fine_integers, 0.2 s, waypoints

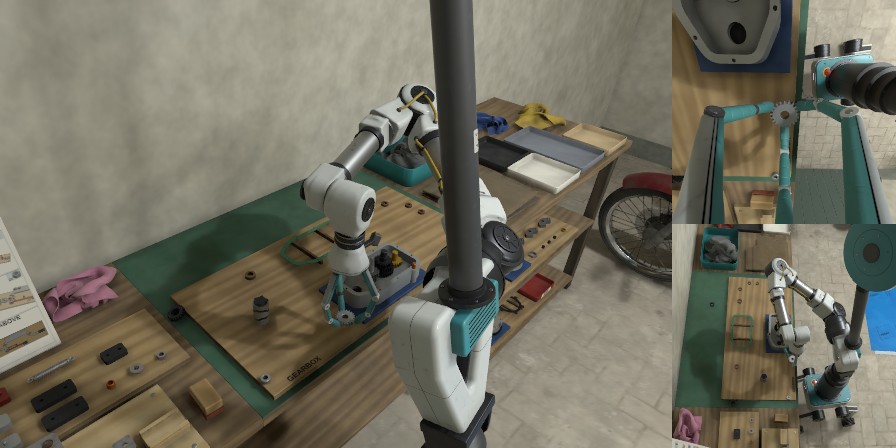R 319 -52 72, 0 0 -100, -79 61 -1, 37, tips 0 -24 199, 22 14 199, -22 14 199. Base. Camera -138 632 872, 48 -67 -56, -80 -60 3
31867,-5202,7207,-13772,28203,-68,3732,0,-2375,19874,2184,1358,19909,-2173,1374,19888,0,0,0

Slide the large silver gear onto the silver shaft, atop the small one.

32654,-7781,11741,-13756,28180,32,2283,0,-481,19286,-372,-230,18969,227,-131,18988,-5,-13,0
